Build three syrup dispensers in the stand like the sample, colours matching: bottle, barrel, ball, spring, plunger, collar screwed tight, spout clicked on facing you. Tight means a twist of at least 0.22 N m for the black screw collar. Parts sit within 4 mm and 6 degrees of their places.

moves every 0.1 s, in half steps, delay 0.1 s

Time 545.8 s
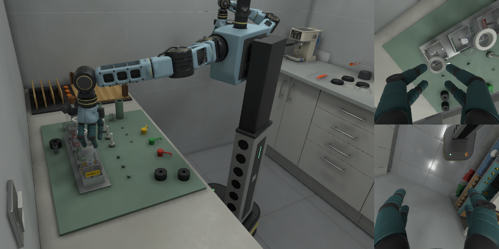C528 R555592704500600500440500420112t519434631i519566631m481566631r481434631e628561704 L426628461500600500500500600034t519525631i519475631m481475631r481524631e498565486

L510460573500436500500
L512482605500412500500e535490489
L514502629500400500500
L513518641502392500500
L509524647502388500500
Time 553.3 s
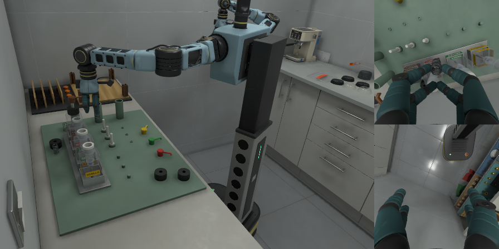C528 R556592704500600500440500420112t519434631i519566631m481566631r481434631e628561704 L414623501500600500520500402015t519515631i519484631m481494628r481507628e490566491

L515470355
L515470355
L515470355
L515482363
L514500377
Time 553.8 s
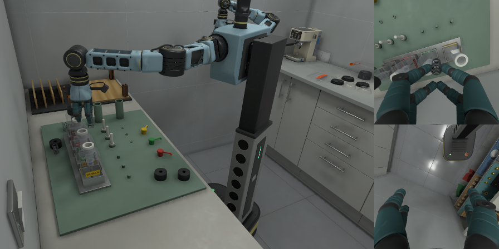C528 R555592704500600500440500420112t519434631i519566631m481566631r481434631e628561704 L416617472500600501520501402015t519515631i519484631m481494628r481507628e490565490

L511522407498500500500
L506536444
L504536476
hold
hold
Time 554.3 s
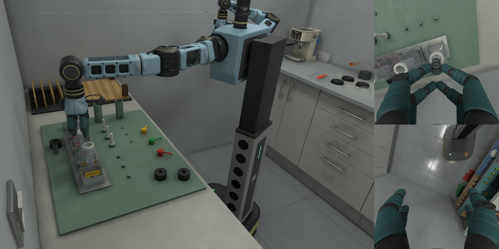C528 R555592704500600500440500420112t519434631i519566631m481566631r481434631e628561704 L417623460500600500520500402015t519515631i519484631m481494628r481507628e486566493

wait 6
L504498502
hold
hold
hold
L506500500502500500500
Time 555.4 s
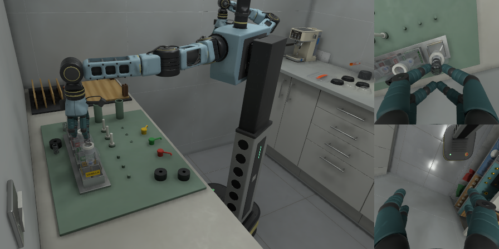C528 R555592704500600500440500420112t519434631i519566631m481566631r481434631e628561704 L417623460500600500520500402015t519515631i519484631m481494628r481507628e487566492

L510504501
L510510501502500502500
L508516501
L504520500
L502526500
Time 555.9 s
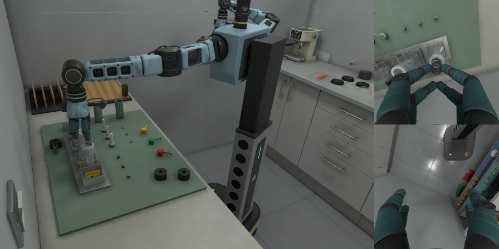C528 R555592704500600500440500420112t519434631i519566631m481566631r481434631e628561704 L418625460499600501520501402015t519515631i519484631m481494628r481507628e488566492

L502528500
L502528500i500515494
L504520500
hold
hold
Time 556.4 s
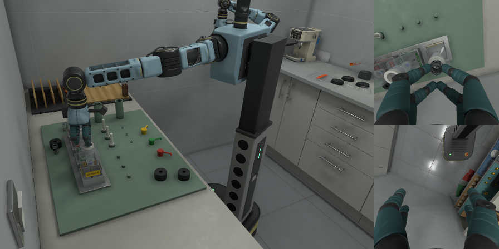C528 R555592704500600500440500420112t519434631i519566631m481566631r481434631e628561704 L418631460499600501520501402015t519515631i519484631m481494628r481507628e488567492

hold
hold
Lt500496499i500508497m500502499r500498499
Lt500499500i500499500m500499500r500499500
Lt500502500i500498500m500498500r500502500
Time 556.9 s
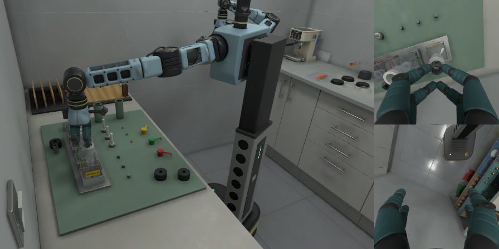C528 R555592704500600500440500420112t519434631i519566631m481566631r481434631e628561704 L418631460499600501520501402016t519516631i519483631m481493628r481507628e488567492

Lt500504500i500496500m500496500r500505500
Lt500510500i500492500m500488502r500513502
Lm500486502r500514502
Lt500505500i500495500m500487502r500512502
Li500499500
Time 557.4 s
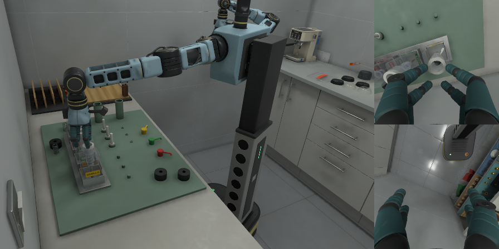C528 R555592704500600500440500420112t519434631i519566631m481566631r481434631e628561704 L418631460499600501520501402034t519525631i519475631m481480630r481520630e488567492

Lm500495501r500505501
hold
L502486502
L502464502
L498444522
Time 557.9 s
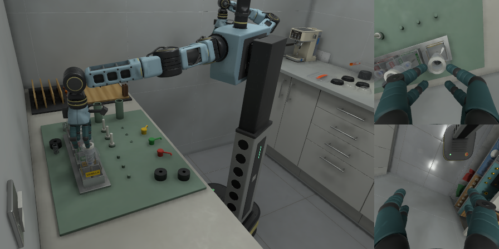C528 R555592704500600500440500420112t519434631i519566631m481566631r481434631e628561704 L418629460499600501520501402034t519525631i519475631m481476631r481525631e488567492

L490432553
L483436587e511498491
L475446612e504498498
L472460626e496504502
L472468632
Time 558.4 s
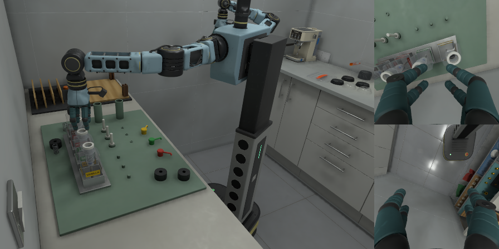C528 R556592704500600500440500420112t519434631i519566631m481566631r481434631e628561704 L414618477499600500520500402034t519525631i519475631m481476631r481525631e490565491

L471472636
L471472636
L471472636
L471472634
L471474634
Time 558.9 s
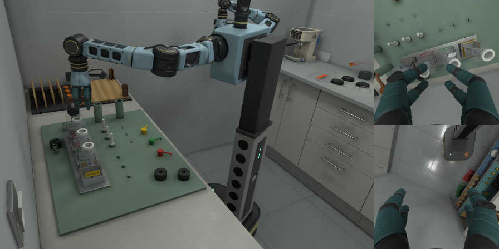C528 R555592704500600500440500420112t519434631i519566631m481566631r481434631e628561704 L407612504499600500520500402034t519525631i519475631m481476631r481525631e483567495

L471474634
L472478628
L475486620
L480500597
L487514567
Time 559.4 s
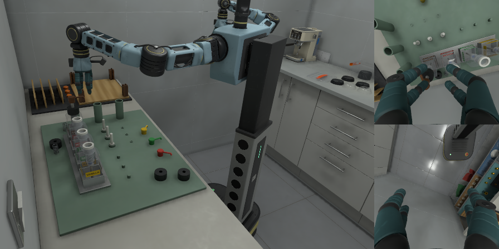C528 R555592704500600500440500420112t519434631i519566631m481566631r481434631e628561704 L401609529499600500520500402034t519525631i519475631m481476631r481525631e473569504

L493520536
hold
hold
L504502500
hold
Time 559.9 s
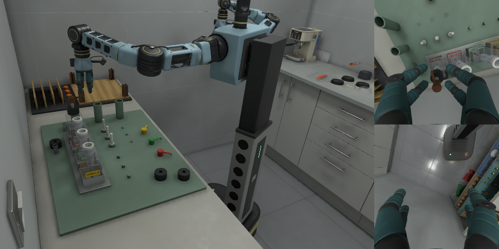C528 R556592704500600500440500420112t519434631i519566631m481566631r481434631e628561704 L400612534499600501520501402034t519525631i519475631m481476631r481525631e471570506

hold
hold
B507503500
B519508500
B532514500
B541519501
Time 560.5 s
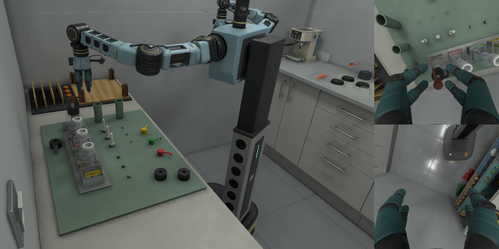C528 R550592705499600500440500420112t519434631i519566631m481566631r481434631e621561706 L395611535498600501520501402034t519525631i519475631m481476631r481525631e464570508

L486508503 B547521501
B548521500
B543519500
B534515500
B523510500
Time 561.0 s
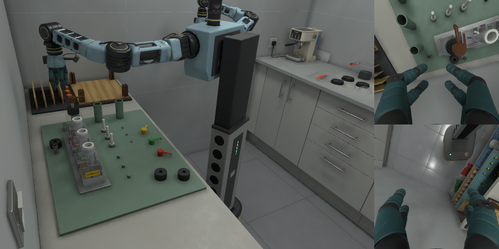C528 R522592711501600500440500420112t519434631i519566631m481566631r481434631e596561711 L367613541500600501520501402034t519525631i519475631m481476631r481525631e440570513

hold
hold
hold
L502520504 B501500500
L489554511
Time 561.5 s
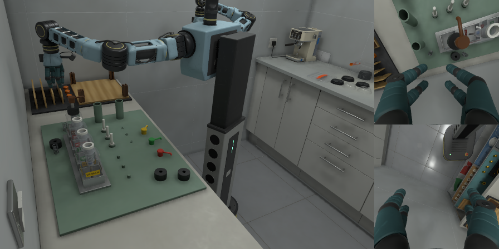C528 R522592711500600500440500420112t519434631i519566631m481566631r481434631e594561712 L367612541499600501520501402034t519525631i519475631m481476631r481525631e437570514

L480592521498498498500
L480616522
L486630523500496500500
L488634521
L488632521500496502500
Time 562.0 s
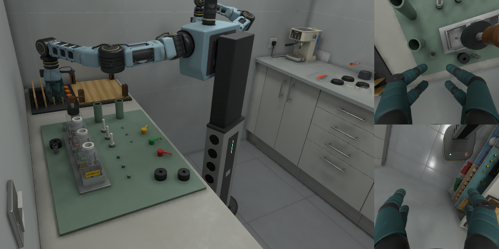C528 R520592712500600500440500420112t519434631i519566631m481566631r481434631e593561712 L362634546500600500521500402034t519525631i519475631m481476631r481525631e434576518

L486622521
L491600515
L495572510
L500542504
hold
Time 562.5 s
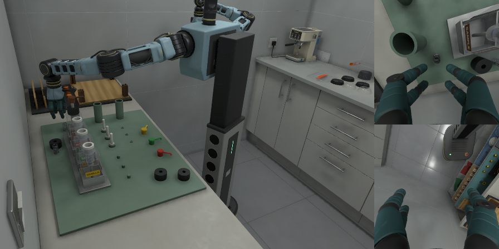C528 R520592712500600500440500420112t519434631i519566631m481566631r481434631e593561712 L360654549500600500522500403034t519525631i519475631m481476631r481525631e431582524

hold
hold
hold
hold
L502498498
hold
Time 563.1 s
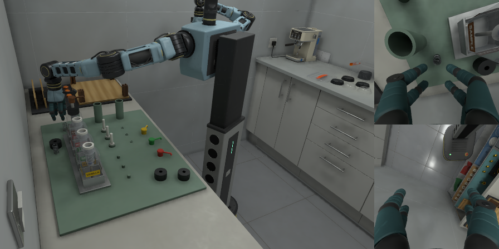C528 R520592712500600500440500420112t519434631i519566631m481566631r481434631e593561712 L360655549500600500522500403034t519525631i519475631m481476631r481525631e431582524

hold
L502498498
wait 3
L502514498
L502530498
L502546498
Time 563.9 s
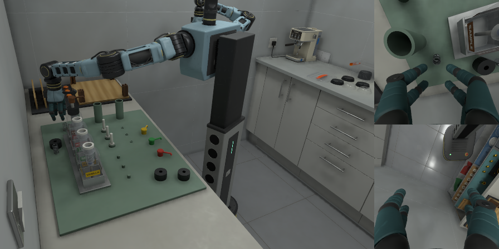C528 R520592712500600500440500420112t519434631i519566631m481566631r481434631e593561712 L360656548500600500523500403034t519525631i519475631m481476631r481525631e431583525

L500552500
L502548500
L502540498
L502524498
hold
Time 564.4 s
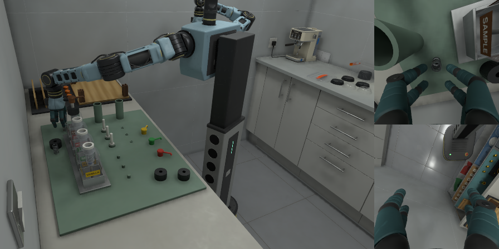C528 R520592712500600500440500420112t519434631i519566631m481566631r481434631e593561712 L360665548500600500523500403034t519525631i519475631m481476631r481525631e430587528

hold
hold
hold
Lt500488500i500512500m500511500r500489500
hold
Lt500494500i500506499m500506500r500494500
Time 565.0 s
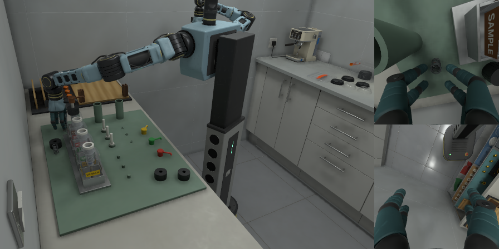C528 R520592712500600500440500420112t519434631i519566631m481566631r481434631e593561712 L360666548500600500522500403023t519520631i519480632m481480631r481521631e430587528

Lt500497498i500507497m500506498r500494498
Lt500494497i500512495m500508496r500491496
Lt500492497i500514495m500511496r500489496
L502486500m500508497
L502462500t500492497r500495498
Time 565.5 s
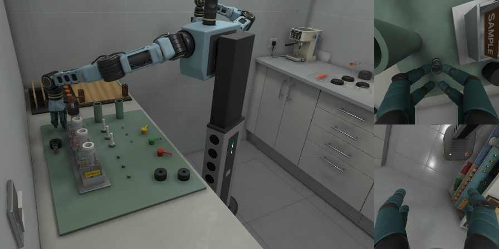C528 R520592712500600500440500420112t519434631i519566631m481566631r481434631e593561712 L360666548500600500522500403015t519516630i519484631m481492627r481508628e430587528

L503428492
L504396478
L507376462
L510368447
L513370433
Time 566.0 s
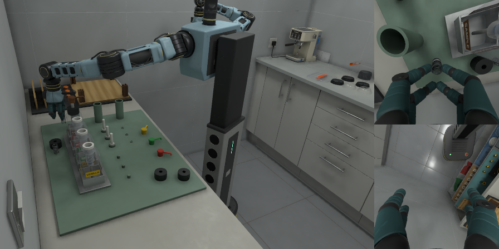C528 R520592712500600500440500420112t519434631i519566631m481566631r481434631e593561712 L360649545499600500523500403015t519516630i519484631m481493627r481507627e433579521

L518374423500500498500
L529386412
L544404401
L561422392
L577434390
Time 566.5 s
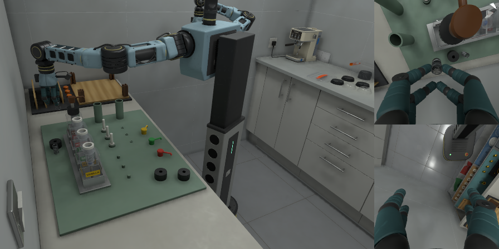C528 R520592712500600500440500420112t519434631i519566631m481566631r481434631e593561712 L365626528500600500522500403015t519516630i519484631m481493627r481507627e441570509

L594444399e592454427
L611452413
L616472431
L611498447
L587520463
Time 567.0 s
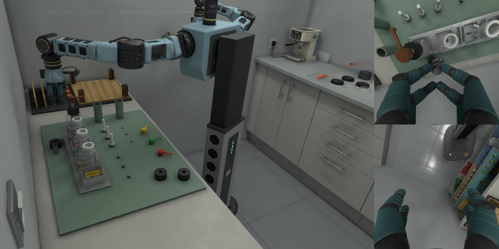C528 R521592712500600500440500420112t519434631i519566631m481566631r481434631e593561712 L384617510499600500522500403015t519516630i519484631m481493627r481507627e462561496

L554536478
L525536490
L508526497
hold
hold
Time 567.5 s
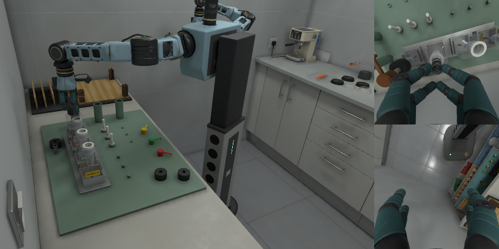C528 R520592712500600500440500420112t519434631i519566631m481566631r481434631e593561712 L392623506500600500522500403015t519516630i519484631m481493627r481507627e468559494

hold
hold
L504500500
L504504502498500502500
L504510500
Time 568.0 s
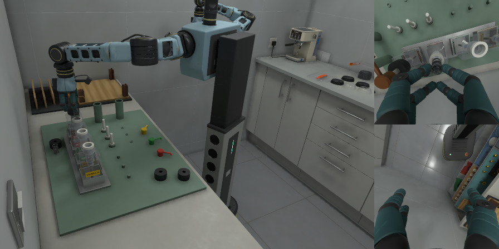C528 R520592712500600500440500420112t519434631i519566631m481566631r481434631e593561712 L393623506500600500522500403015t519516630i519484631m481493627r481507627e468559494

L504516500
L504522500
L504526500
L502530500
L502528500e498508500
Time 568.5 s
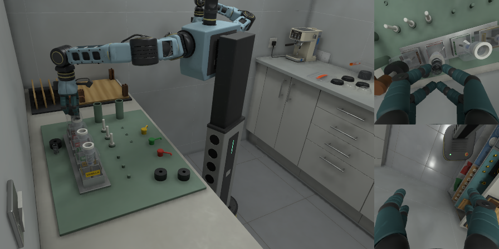C528 R520592712500600500440500420112t519434631i519566631m481566631r481434631e593561712 L393627506500600499522499403015t519516630i519484631m481493627r481507627e467559494

L502520500e496510500
L502510500
hold
hold
hold
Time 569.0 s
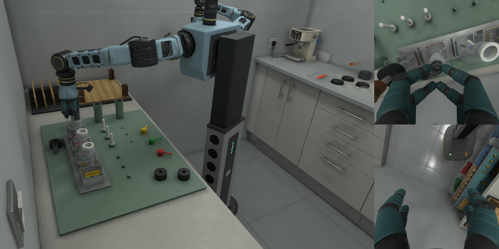C528 R520592712500600500440500420112t519434631i519566631m481566631r481434631e593560712 L393631506500600499522499403015t519516630i519484631m481493627r481507627e467560494

hold
hold
hold
Lt500496499i500507498m500501500r500499500
Lt499500500i500501500m500500499r500499500
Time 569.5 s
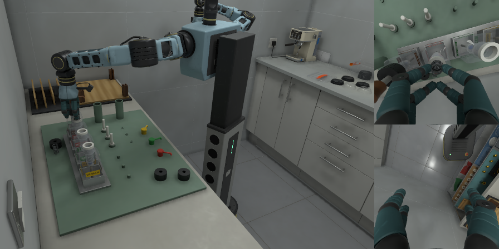C528 R520592712500600500440500420112t519434631i519566631m481566631r481434631e593561712 L393631506500600499522499403015t519516630i519484631m481493627r481507627e467560494

Lt500502500i500498500m500498500r500502500
Lt500504500i500496500m500496500r500504500
Lt500508500i500492500m500489502r500512502
Lm500487503r500514503
Lm500488503r500512503
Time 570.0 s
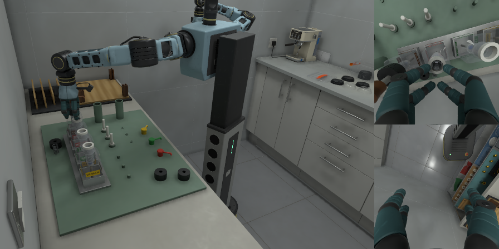C528 R520592712500600500440500420112t519434631i519566631m481566631r481434631e593561712 L393631506500600499522499403027t518522631i519478631m481486628r481513628e467560494

Lm500492502r500508502
Lm500495501r500505501
hold
L502488498500498500500r500502500
L502470498500494500500
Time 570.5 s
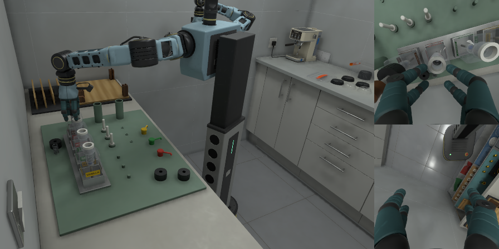C528 R520592712500600500440500420112t519434631i519566631m481566631r481434631e593561712 L393630506500600499522499403034t518525631i519475631m481476631r481524631e467560494

L488460495500480502500m500499500
L465462487500458502500
L437488479500432500500
L416528469502412500500
L412570469502398500500
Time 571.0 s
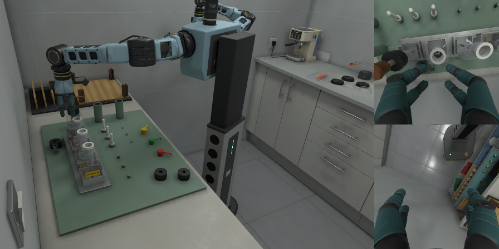C528 R521592712500600500440500420112t519434631i519566631m481566631r481434631e593561712 L387625504500600499546500411034t518525631i519475631m481475631r481525631e460562496

L422602472500392502500
L441618479498394502500
L461620485498400502500
L477604488498418502500
L489582493498440502500
